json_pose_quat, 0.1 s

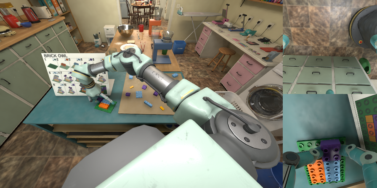R 577 -3 896, 1 -6 -100, 11 -99 6, 85, tips 0 -18 147, 20 11 148, -95 55 130. L 359 429 1095, 0 0 -100, 0 -100 0, 142, tips 0 82 147, 71 -41 147, -71 -41 147. Base. Head -32 50. Camera 92 -38 1432, 54 -34 -77, -53 -85 0
{"right": {"position": [0.577, -0.003, 0.896], "rotation": [0.031, 0.998, 0.057, 0.005], "gripper": 0.085, "thumb": [0.000, -0.018, 0.147], "index": [0.020, 0.011, 0.148], "middle": [-0.095, 0.055, 0.130]}, "left": {"position": [0.359, 0.429, 1.095], "rotation": [0.001, 1.000, 0.000, -0.001], "gripper": 0.142, "thumb": [0.000, 0.082, 0.147], "index": [0.071, -0.041, 0.147], "middle": [-0.071, -0.041, 0.147]}, "base": [0.000, 0.000, 0.000], "head": [-0.557, 0.873]}

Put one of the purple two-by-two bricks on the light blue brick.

{"right": {"position": [0.575, -0.005, 0.892], "rotation": [0.032, 0.998, 0.057, 0.008], "gripper": 0.070, "thumb": [0.000, -0.009, 0.143], "index": [0.008, -0.003, 0.140], "middle": [-0.095, 0.055, 0.129]}, "head": [-0.556, 0.873]}
